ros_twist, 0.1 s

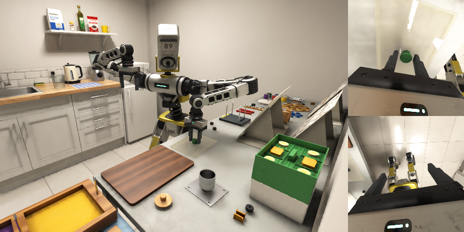R 281 -111 262, 0 0 -100, 0 -100 0, 110. L 266 330 29, 0 0 -100, -13 -99 0, 41. Base. Camera 1054 715 486, -78 -51 -35, -55 84 0

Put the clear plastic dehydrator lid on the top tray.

right_twist: {linear: {x: 0.000, y: 0.000, z: 0.000}, angular: {x: 0.00, y: 0.00, z: 0.00}}
right_gripper: {position: 0.110}
left_twist: {linear: {x: 0.001, y: 0.000, z: -0.007}, angular: {x: 0.00, y: 0.00, z: 0.00}}
left_gripper: {position: 0.041}
cmd_vel: {linear: {x: 0.000, y: 0.000}, angular: {z: 0.00}}
